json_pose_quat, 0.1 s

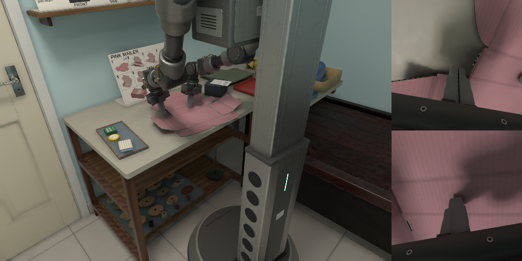R 542 -88 21, -1 19 -98, 3 -98 -19, 0. L 545 84 42, 2 -21 -98, 3 -98 21, 0. Base. Camera -575 685 676, 69 -50 -52, -60 -80 -3
{"right": {"position": [0.542, -0.088, 0.021], "rotation": [0.095, -0.995, -0.017, 0.003], "gripper": 0.000}, "left": {"position": [0.545, 0.084, 0.042], "rotation": [0.104, 0.994, 0.017, 0.010], "gripper": 0.000}, "base": [0.000, 0.000, 0.000]}

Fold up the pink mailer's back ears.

{"right": {"position": [0.542, -0.088, 0.022]}, "left": {"gripper": 0.005}, "base": [0.000, 0.000, -0.001]}
